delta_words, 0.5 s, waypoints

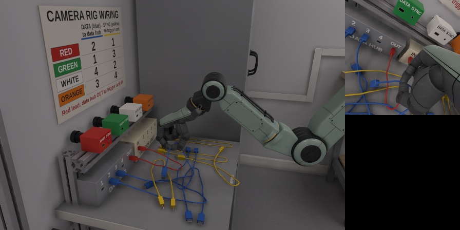R -3 435 805, -3 100 -4, -88 -1 47, 0, tips 22 50 128, 26 61 129, 8 54 76, -13 52 67. Camera 512, 0 36 93, 100 0 0

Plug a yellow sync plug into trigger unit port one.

R left 1 up 21 near 8 tipaway 0 open 1t504522485i504480486m500500500r500499500
